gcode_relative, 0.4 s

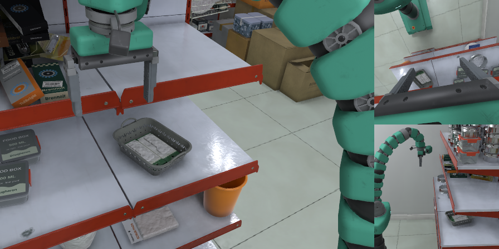R 423 267 471, 0 0 -100, 0 100 0, 110. Camera -33 424 764, 68 -46 -57, -50 -86 9

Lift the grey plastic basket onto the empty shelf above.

G91 G1 X-0.3 Y-0.2 Z-36.3
